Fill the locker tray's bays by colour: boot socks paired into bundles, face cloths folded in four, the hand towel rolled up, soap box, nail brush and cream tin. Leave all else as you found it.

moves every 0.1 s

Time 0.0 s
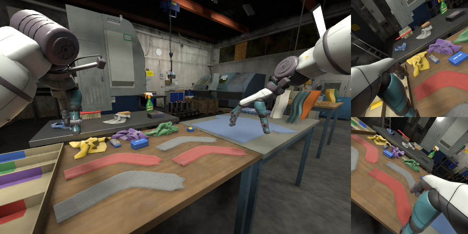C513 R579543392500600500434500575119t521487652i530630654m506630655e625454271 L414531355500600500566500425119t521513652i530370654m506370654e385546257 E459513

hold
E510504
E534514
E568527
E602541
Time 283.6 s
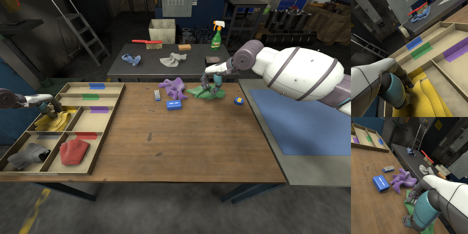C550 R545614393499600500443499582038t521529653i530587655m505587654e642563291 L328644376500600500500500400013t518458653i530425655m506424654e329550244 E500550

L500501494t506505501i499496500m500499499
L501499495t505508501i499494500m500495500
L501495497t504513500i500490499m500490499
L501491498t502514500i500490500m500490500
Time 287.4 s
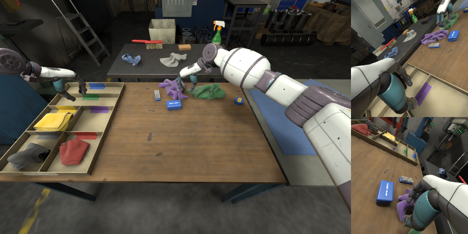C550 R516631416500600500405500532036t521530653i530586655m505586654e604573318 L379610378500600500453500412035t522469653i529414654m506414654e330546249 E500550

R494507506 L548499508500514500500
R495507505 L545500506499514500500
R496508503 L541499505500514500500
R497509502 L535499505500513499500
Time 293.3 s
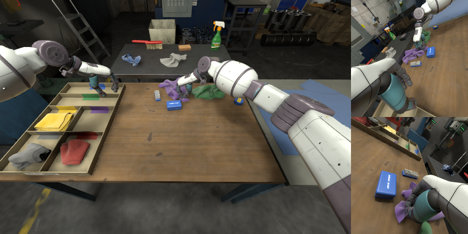C550 R513647418500600500405500532000t522552651i530570654m506566652e597581318 L414609384500600500429500430035t522469653i529414654m506414654e339551270 E500550

R503494501 L503501502
R504486500 L507501502
R505479500 L510501502
R507478498t503516493m500497499 L514502503
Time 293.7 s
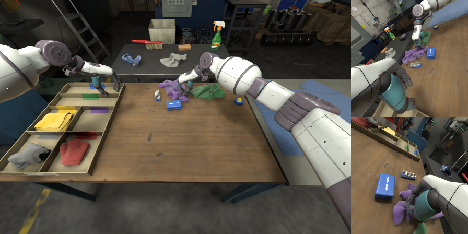C550 R515641418500600501405500532000t521558649i531565653m506564651e599579318 L417610385500600500429500430035t522469653i529414654m506414654e340551271 E500550

R509482497 L517503504
R513485497i498487494m500497499 L522503506
R516485497i498486494 L527502508e510501518
R520486495 L533503509e512501522
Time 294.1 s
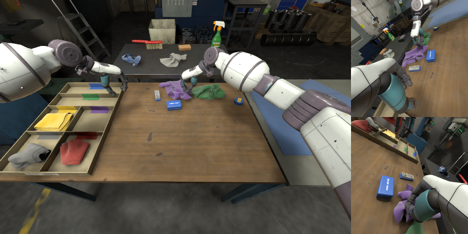C550 R520634416500600501405500532000t520558649i530566653m506563652e604576316 L427611387500600500429500430035t522469653i529414654m506414654e343552276 E500550

R524487493e521493492 L537505509e514502523
R526488491e522493490 L540506509
R527488491e522493488 L541504510
R526495489e521497488 L540506510
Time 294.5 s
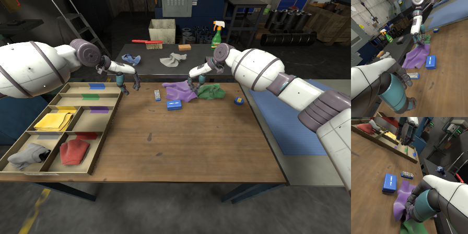C550 R531629413500600501405500532000t520558649i530566653m506563652e613574312 L443613391500600500429500430035t522469653i529414654m506414654e349553286 E500550

R524495490499501500500 L538505511500501500500
R523495491499505500500 L536504512500505500500
R522496491500509500500 L534505511500509500500
R522498491500512500500 L532508510501510500500
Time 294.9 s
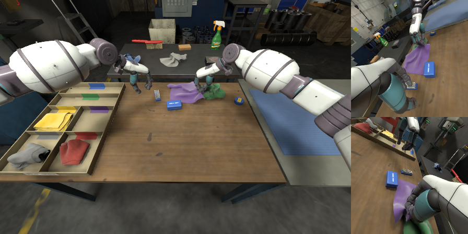C550 R540627409501600501408500540000t520558649i530566653m506563652e622572306 L457614395500600499423499436035t522469653i529414654m506414654e358556296 E500550

R522498491500512500500 L532509509501510500500t499501500e522506522
R521498491499512500500 L532510510500511500500e524506522
R519499492499511501500 L530508511500511500500e525506521
R516499494500509501500 L524506509500508500500e521506516
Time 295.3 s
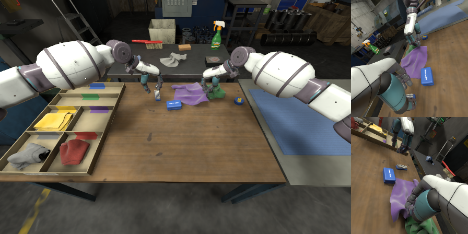C550 R548627405500600500416500554000t520558649i530566653m506563651e631571300 L470618400500600500415500448036t521470653i529414654m506414654e368559305 E500550

R512500496500507500500m500497499 L516504506500506500500e514504511
R506500497 L507503503
R498500500500500500500t501491504i500503501m500504503 L498500499500500500500
R497500501t501494504i500499502m500502503
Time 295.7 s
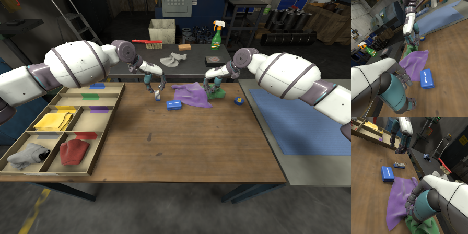C550 R550626405500600500418500558000t520554651i530567654m506564653e633571297 L472618400499600499413499451036t521470653i529414654m506414654e371559308 E500550

R498500501500499500500 L497499499
Rt501498501i500499500m500500501 L501500500
Rt502510497i500493497m500496499
Rt503517494i500489495m500494497
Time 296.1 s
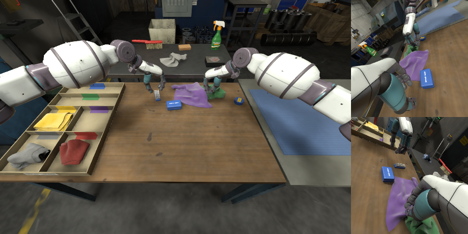C550 R550626405500600500418500557000t521553653i530565654m506563654e633571297 L472618400499600499413499450036t521470653i529414654m506414654e371559308 E500550

Rt504526489i499483492m501491495
Rt503521492i499486494m501494497
Rt504521491i499485494m501494497
Rt504521491
Rt503518492i499487494m500495497
Rt503517493i498488494
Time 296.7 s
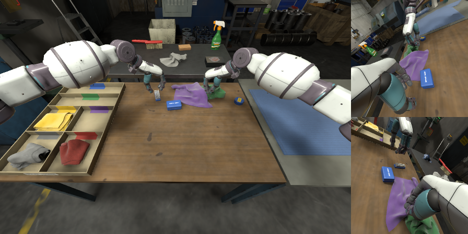C550 R550626405500600500418500557000t520555652i531565654m506562654e633571297 L472618400499600499413499450036t521470653i529414654m506414654e371559308 E500550

Rt503518492i498487494
Rt504523490i498483493m501493497
R501500499t504522490i499484493 L503501502500501500500i500499500m500499500
R501500498t503512495i499491496m500498498 L512502505500503500500
R502501498500501500500t502500500i500498499m500503500 L524504509500507500500t500501500i500498500m500498500
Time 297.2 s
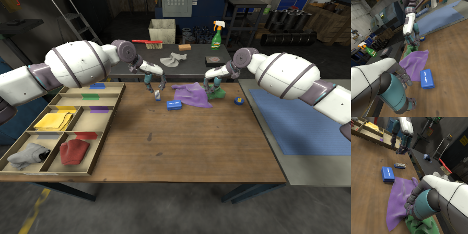C550 R550626404500600500418500557000t520555652i530565654m506563654e634571297 L474619401500600499412499452036t521470653i529414654m506414654e373560309 E500550

R502502497500502500500t501490501i500506500m500508500 L535505513500512500500
R503502497500503500500t501493501i500502500m500505501 L540508515500515500500t500502500m500498500
R502503498500503500500t501492501i500505500m500506501 L539510514500515500500i500499500e542507523
R502504498500503500500m500503501 L534512513500515500500t500502500i500499500e541506521
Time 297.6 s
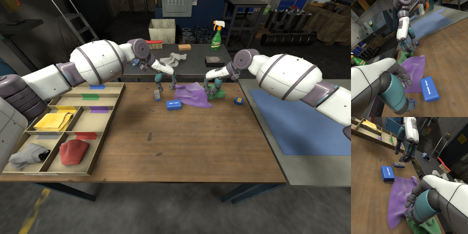C550 R551627403500600500420500560002t521547653i530569654m506569654e634571296 L488622406500600499405499469040t521472653i529412654m506412654e388564318 E500550

R500504498500503500500t500494500i500506500m500505500 L530512512501515500500i500499500m500499500
R501506498500503500500t500497500i500502500m500502500 L527515510501515500500t500502500i500498500m500499500
R501505500500503500500t500495500i500504500m500505500 L523514509501515500500m500499500
R501508499500503500500t500498500m500503500 L519515507500514500500m500499500
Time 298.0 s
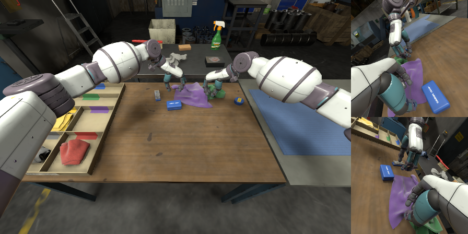C550 R551629403500600500423500563012t521542653i530574654m506574654e635572295 L499627411500600500400500490043t521474653i530410654m506411654e404567325 E500550

R501512499t501495500i500505500m500505500 L515517506500510500500
R501516499t501493500i500507500m500507500 L512518505500506500500
R501520500t500490500i500510500m500510500 L507520503
R500521500t500489500i500511500m500511500 L504521501e508507500
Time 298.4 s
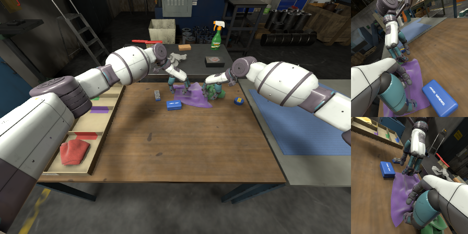C550 R551635403500600500424500565028t521534653i530582654m506583654e635574294 L504634413500600499400500501044t521474653i530410654m506410654e413571327 E500550

R500520500t500492500 L501521501e505506499
R499518499 L501518501
R500517499500501500500 L500518500
R500514500 L500515499
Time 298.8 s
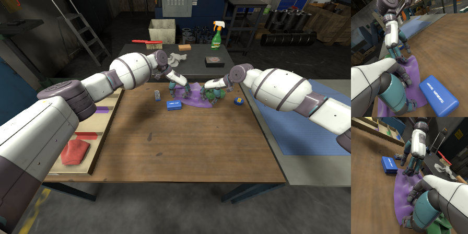C550 R551643402500600499424500565043t521526653i530590654m506590654e634578294 L505643413500600499400500500044t521474653i530410654m506410654e416574327 E500550

R500510500 L500511500
R499507500 L500507500
hold
hold
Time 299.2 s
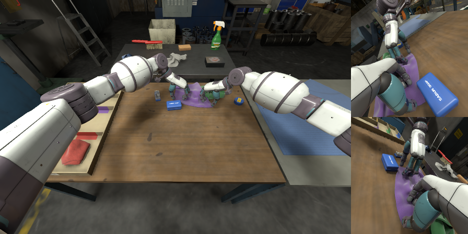C550 R551646403500600500424500565043t521526653i530590654m506590654e633579294 L505646413500600499400500500044t521474653i530410654m506410654e416576326 E500550

hold
hold
R500502500 L500502500
R500503500 L500503500
R500504500m500501500 L500504500
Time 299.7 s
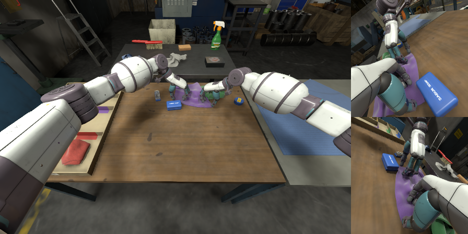C550 R551647403500600500424500565043t521526653i530590654m506590654e633579294 L505647413500600500400500500044t521474653i530410654m506410654e416577326 E500550

R500503500 L500504500
R500504500 L500504500
L500504500
R500503500 L500504500
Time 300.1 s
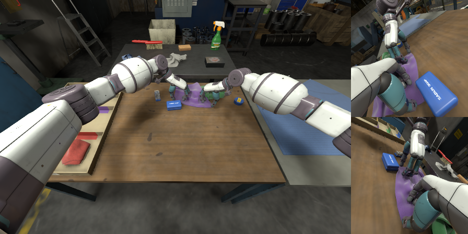C550 R551648403500600500424500565043t521526653i530590654m506590654e633580294 L505648413500600500400500500044t521474653i529410654m506410654e417577326 E500550

Ri500501501
R500504500 L500504501t501500500
Li501499500
Rt500499500m500500501 Lm500499501
Rt500502501i500498500m500498501 Lt500497500i500502500m500502500
Rt500505500i500496500m500499500 L500504500t501494499i500503500m500501500
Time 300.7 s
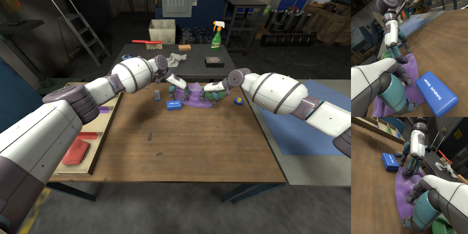C550 R551648403500600500424500565043t521526653i530589655m506590655e633580294 L505648413500600500400500500043t521474653i530410654m506410654e417577326 E500550

Rt501513498i500491498m500496499 Lt501485498i500508499m500504499
Rt501517496i500488497m500494498 Lt502479495i500513497m500507498
Rt502518495i500487497m500493498 Lt502477494i500516496m500509498
R501504500t501511497m500495499 L499504500t501485496m500507499
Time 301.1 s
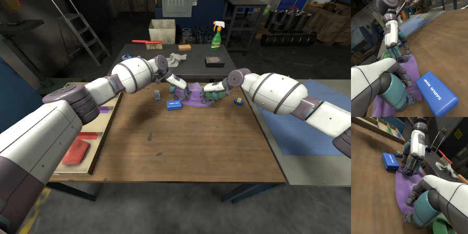C550 R551648403500600500424500565017t522543650i530578652m506584653e633580294 L505648413500600500400500500014t523453649i530421652m506417653e417577326 E500550

Rt500504500i500496500 L499504500t500495500i500506500
Rt499497502i500500501m500499501 Lt499503502i500501501m500502501
R501503500t499494502i500502501 Lt499506502i500500501
R501504500t499494502m500499501 L499504500t499507503i500499501
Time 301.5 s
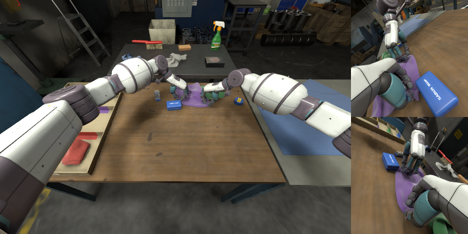C550 R551648403500600500424500565013t522545650i530575653m506582653e633580294 L505648413500600500400500500009t522451649i530425653m506420653e417578326 E500550

Rt499494502i500502501m500499501 Lt499507502i500498501
R500505500t500495502i500502501 Lt499506502m500501501
Ri500502501 Li500498501
R501505500t500496501i500503501m500500501 L500505501t500505501i500497501m500499500
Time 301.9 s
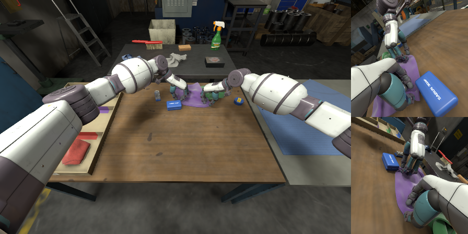C550 R551648403500600500424500565018t521540652i530576653m506581654e633580294 L505648413500600500400500500015t521458652i530424653m506421654e417578326 E500550

Rt500494501i500505501m500501501 Lt500507501i500495501m500498500
R501505500t500494501i500505501 Lt500507501i500494501m500497501
Rt500494501i500505501 Lt500506501i500493502
Rt500495501i500504501 L500504500t500503501i500493502m500497502
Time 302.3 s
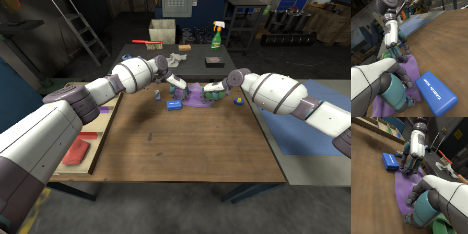C550 R551648403500600500424500565024t521536653i530580654m506582654e633580294 L505648413500600500400500500024t521465653i530422653m506420654e417578327 E500550

R501505500t500500501i500500501m500498501 Lt500498500i500497501m500500501
Rt500504500i500498500m500499500 Lt501494499i500499500
R501505500t501511497i500494498m500497499 Lt501488497i500504499m500503499
R501505500t501515496i500491497m500495498 Lt501485496i500507498m500504498
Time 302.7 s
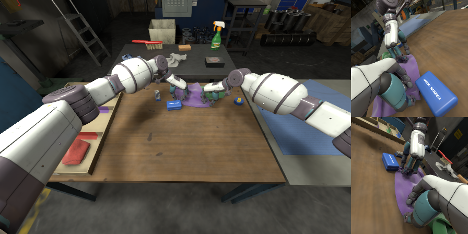C550 R551648403500600500424500565019t521539652i530578654m506580654e633580294 L505648413500600500400500500018t522460652i530422653m506421654e417578326 E500550

Rt502517495i500489497m500494498 Lt502483495i500510497m500505498
Rt502518494i499488496m500493498 Lt502482494i500512497m500506498
Rt502514494i499489496m500493498 Lt502485495i500511497m500507499
Rt501510496i500491497m500494498 Lt501487495i499511496m500506498
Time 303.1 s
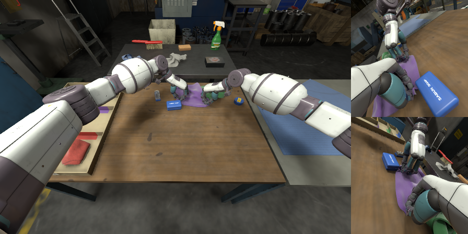C550 R551648403500600500424500565000t523557647i529569651m506575652e633580294 L505648413500600500400500500002t523448649i530427653m506425652e417578326 E500550

R501504500i500491497m500495499 Lt501486495i499513496m501506499
Rt501508497
R501504500t501507498i500492498 L499505501t501487495
R502505500t501505499i500493499m501496500 L499505501t501489496i500512497
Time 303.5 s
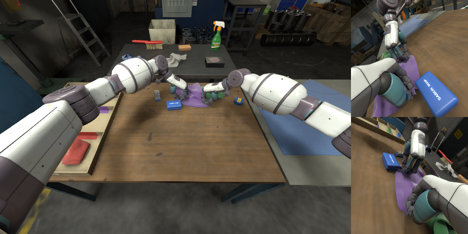C550 R551648403500600500424500565000t523557648i530568652m506573652e633580294 L505648413500600500400500500000t523448650i529427653m506428653e417578326 E500550

Rt500503500i500495499m501497500 Lt500491497i500510497
Rt500501500m500497500 Lt500493498i500508497m500503499
Rt500504499i499494498m500496499 Lt501487496i500512496m500505499
Lt501485494i500514495m500506498
Rt501510496i500490496m500495498 Lt501483493i499515495
Rt502514494i500488495m500494498 Lt501482492i499516494m500506497
Rt502514494m500493498 L499504500
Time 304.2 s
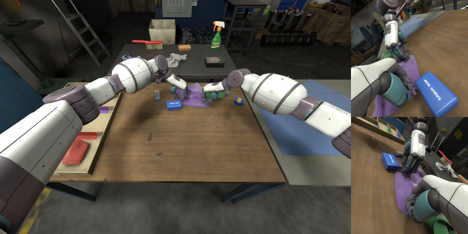C550 R551648403500600500424500565000t523556649i530567653m506571653e633580294 L505648413500600500400500500000t523448650i529428654m506429653e417578327 E500550

R501505500t502514494i499488495 Li500516494m500506497
Rt502514494i499487495 L499505501m500506498
Rt502515494 Lt501481492
Li499517494
Ri500487495m501493498 Lm500506497
Rt502515493i500486494m501493497
hold
R502504500t502516493 L499503501t502480492
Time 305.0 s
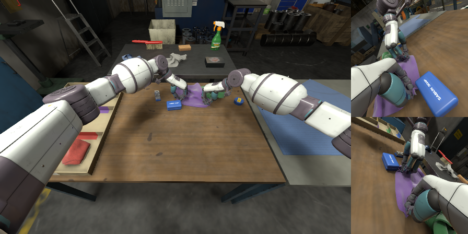C550 R551648403500600500424500565000t523557649i531567653m506570653e633580294 L505648413500600500400500500000t523448651i529428654m505431653e417578326 E500550

R502501500 L499500501m501506498
R501496501 L499496501
R500490501 L499491500i500518493m501506498
R498485501500500500500 L500486500t502480491
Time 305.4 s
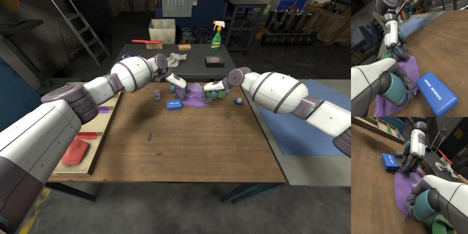C550 R551646403500600500424500565000t523557649i531567653m506570653e633579293 L505646413500600500400500500000t523448651i529428654m506433653e416577326 E500550

R498482500 L500483499
R499482500 L501481499
R500482500 L501481499
R500480500 L501479500
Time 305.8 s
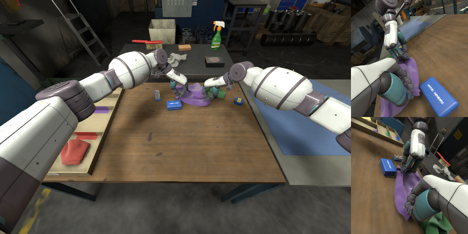C550 R551639403500600500424500565000t523557649i531567653m506570653e634577294 L505639413500600500400500500000t523448651i530428654m506433653e414574327 E500550

R500477500 L500478500t502479491e495487503
R500473501 L500474499m500505498
R499472501e502486504 L500473498i500518493
R500470502 L499472499
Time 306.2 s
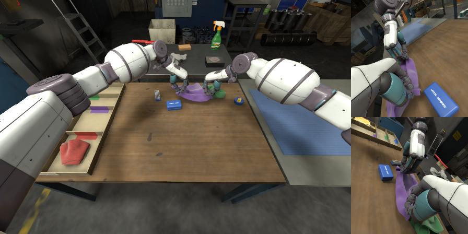C550 R550629403500600500424500565000t523557649i531567653m506570653e635573295 L505628412500600500400500500000t523448651i530428654m506433653e412568327 E500550

R500469502 L499470499i499518493
R501470501 L499471498
R500468502 L499469497
R500468502 L499470497e494483502
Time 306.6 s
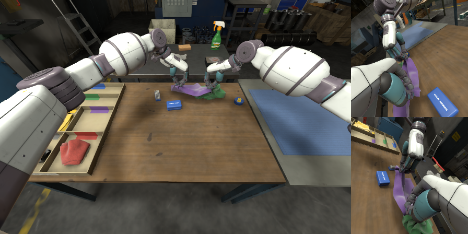C550 R551616404500600500424500565000t523557649i531567653m506570653e636568296 L505616411500600500400500500000t522448651i530429654m506434653e410563328 E500550

R500469502 L499471497
R499470502500499500500e500486505 L500470497500499500500
R498470501499498500500e499485506 L500470497500497500500
R498467500499498500500 L499467497500496500500
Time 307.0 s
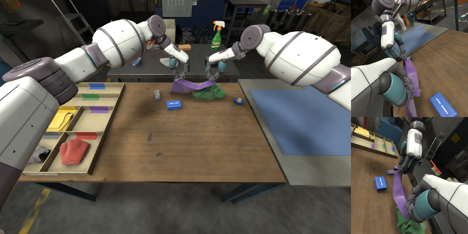C550 R550603404500600500423500564000t523557649i531567653m506570653e635562298 L504604410500600500400500498000t522448651i530429654m506434653e407557328 E500550

R499465499500497500500 L498465495499495500500
R498464498500497500500 L498464494500494500500e489481498
R497463498500497500500 L498465494500494500500e488480498
R496466497499497500500 L497468492500494500500
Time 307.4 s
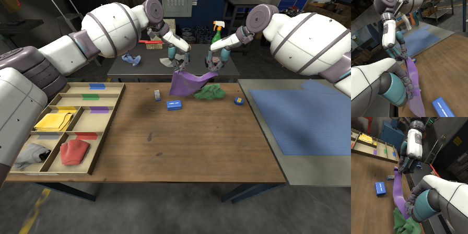C550 R549589404500600500421500561000t523557649i531567653m506570653e635557300 L504589408500600500400500491000t522448651i530429654m506434653e403549328 E500550

R495472497499497500500 L496473490499494500500
R495478497500497500500 L495477490500494500500
R495483495500497500500e499490502 L494483489500495500500
R494490493m500493497 L493490487500496499500
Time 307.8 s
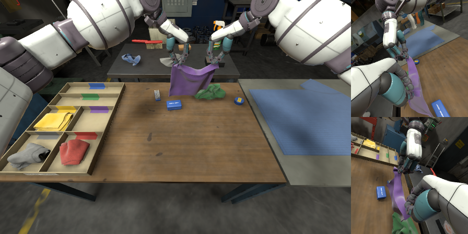C550 R547579402500600500418500558000t523557649i531567653m506570653e634553301 L502580404499600500402499483000t522448651i530429654m506434653e397545326 E500550

R494494492500499500500 L491493485
R491499486 L489497480
R488499480 L488497476
R485499473 L486497472e475497486
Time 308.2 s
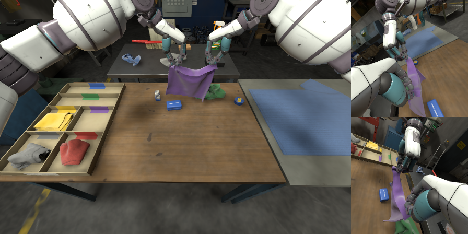C550 R544577397500600500418500557000t523557649i531567653m505568653e635553300 L498578396500600500402500481000t522448651i530429654m506434653e389545321 E500550

R484499469 L484499469
R483499465 L482498466
R483501463 L482500464
R484501462 L483500463
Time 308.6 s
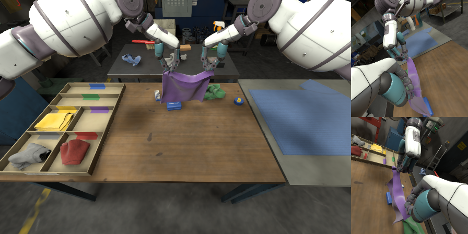C550 R537578384500600500418500557000t523557649i531567653m505568653e639553296 L491578383500600501402500481000t522448651i530429654m506434653e377545315 E500550

R484501461e510498490 L484500463e473498480
R485501461e510497490 L485500464
R485499462e508497492 L485499465
R486498465 L487499466
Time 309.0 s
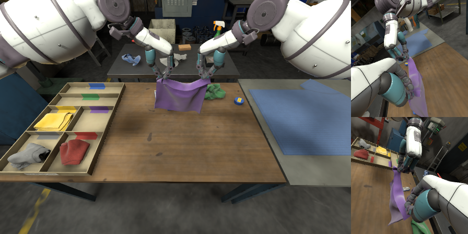C550 R531577368500600500418500557000t523557649i531567653m505568653e643552292 L485577368500600501402500481000t522448651i530429654m506434653e366544306 E500550

R487498468 L488500467
R489500470 L490501468
R491502471 L490502469
R492504472 L490503470e484497482
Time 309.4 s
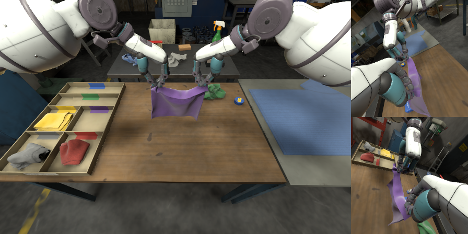C550 R526577355500600500418500557000t523557649i531567653m505568653e645552289 L480577355500600501402500481000t522448651i530429654m506434653e358545298 E500550

R492505472 L491504472
R492506472 L491505472
R492508472 L492508473
R492508472 L492508473
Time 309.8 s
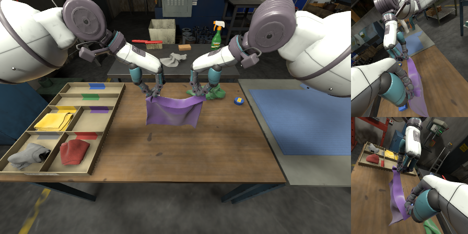C550 R523580344500600500418500557000t523557649i531567653m505568653e647553287 L476580344500600501402500481000t522448651i530429654m506434653e351545290 E500550

R493509472e504500494 L493509474
R494510473e505499494 L493509474
R495510473 L494510474
R496509477 L495510477e491500486
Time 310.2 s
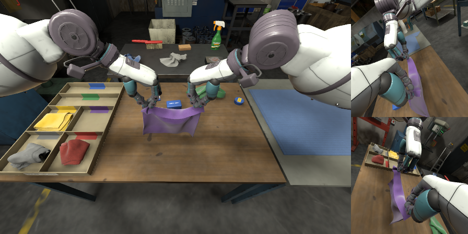C550 R520583333500600500418500557000t523557649i531567653m505568653e649553284 L473583333500600500402500481000t522448651i530429654m506434653e346546283 E500550

R497506483 L497507483
R498504492 L499504491
R499502497 L500502497
R500501500
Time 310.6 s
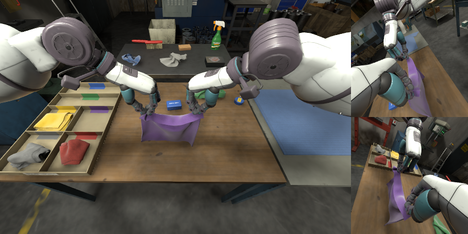C550 R519585328500600500418500557000t523557649i531567653m505568653e649554284 L473585328500600500402500481000t522448651i530429654m506434653e344546280 E500550

hold
hold
hold
hold
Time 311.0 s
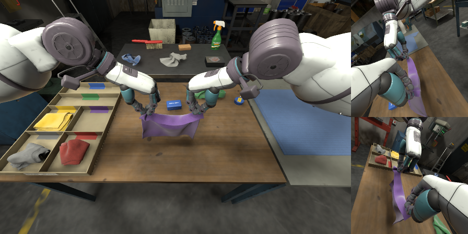C550 R519585328500600500418500557000t523557649i531567653m505568653e649554283 L473585328500600500402500481000t522448651i530429654m506434653e344546280 E500550

hold
hold
hold
hold
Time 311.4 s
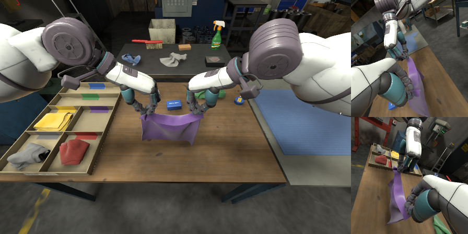C550 R519585328500600500418500557000t523557649i531567653m505568653e649554283 L473585328500600500402500481000t522448651i530429654m506434653e344546280 E500550

hold
hold
hold
hold
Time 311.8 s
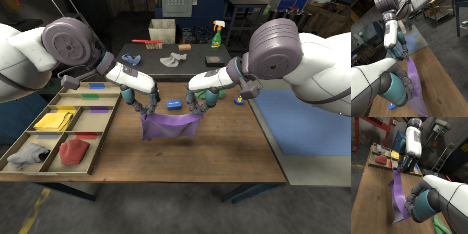C550 R519585328500600500418500557000t523557649i531567653m505568653e649554283 L473585328500600500402500481000t522448651i530429654m506434653e344546280 E500550

hold
hold
hold
hold
